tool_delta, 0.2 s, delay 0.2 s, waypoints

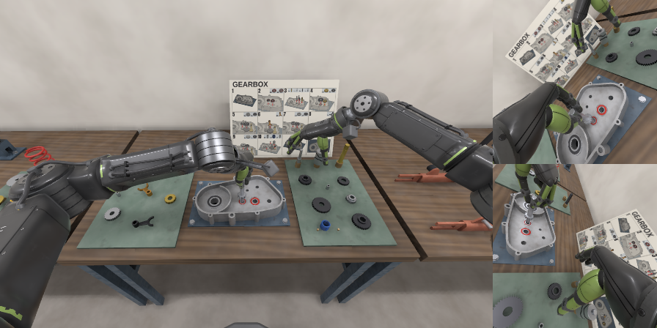R 195 415 479, 0 100 0, -87 0 49, 96, tips 15 -12 123, 21 106 124, 4 106 125, -13 107 122, -28 104 102. L -10 422 375, -1 100 3, -33 2 -94, 4, tips 15 -37 124, 23 -53 125, 7 -58 126, -10 -43 56, -22 -42 51. Base. Head 0 43. Camera 537, 0 68 73, 100 0 0

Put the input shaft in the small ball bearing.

R500501500t500500500 L499499500499501500496t501485494i499503498m499513493r499500500l500500500 B500501500 E501500
